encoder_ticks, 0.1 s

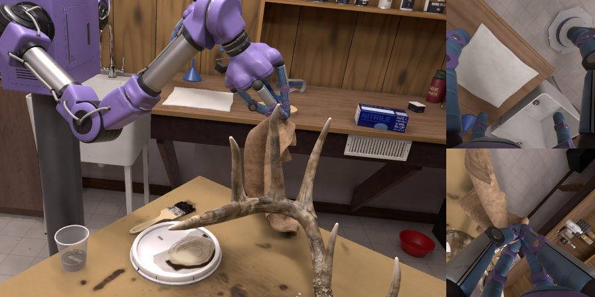R joints 54 26 85 81 -128 47, 772 -405 302, 60 17 -78, 79 -2 61, 0, tips 0 -10 182, 8 0 183, -1 9 183, -13 5 180. L joints 0 139 117 -68 83 -96, 444 405 298, 0 0 -100, 0 -100 0, 195, tips 0 110 179, 110 0 179, 0 -110 179, -110 0 179. Camera 698 -1289 583, -5 91 -41, 99 10 9
2665,2340,3014,2965,591,2579,0,0,-10,182,8,0,183,-1,9,183,-13,5,180,2045,3630,3374,1272,2992,959,195,0,110,179,110,0,179,0,-110,179,-110,0,179

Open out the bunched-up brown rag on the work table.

2730,2332,2969,2948,573,2532,0,0,24,157,-40,0,147,0,-37,147,30,0,147,2045,3629,3374,1272,2993,959,195,0,110,179,110,0,179,0,-110,179,-110,0,179
